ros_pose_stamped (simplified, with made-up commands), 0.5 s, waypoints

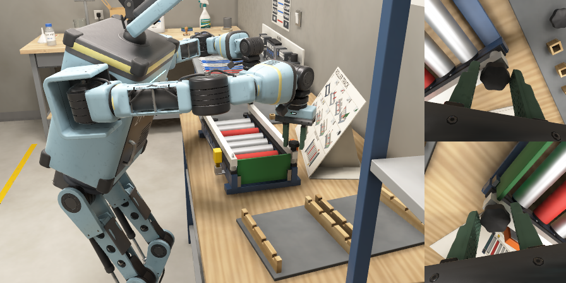R 586 -28 143, 0 0 -100, -97 23 0, 39. L 398 381 143, 0 0 -100, 37 93 0, 39. Base. Camera 616 -1236 682, -21 89 -41, 98 22 -2
right_pose: {position: {x: 0.5861, y: -0.0275, z: 0.1432}, orientation: {x: 0.621, y: -0.784, z: 0.002, w: 0.000}}
right_gripper: {position: 0.0386}
left_pose: {position: {x: 0.3980, y: 0.3812, z: 0.1431}, orientation: {x: 0.186, y: 0.983, z: 0.000, w: 0.000}}
left_gripper: {position: 0.0386}
base: {forward: 0.0000, left: 0.0000, turn_left: 0.000}

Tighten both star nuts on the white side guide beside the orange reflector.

right_pose: {position: {x: 0.5863, y: -0.0273, z: 0.1431}, orientation: {x: 0.936, y: -0.351, z: 0.001, w: -0.001}}
left_pose: {position: {x: 0.3973, y: 0.3814, z: 0.1434}, orientation: {x: -0.349, y: 0.937, z: -0.001, w: -0.002}}
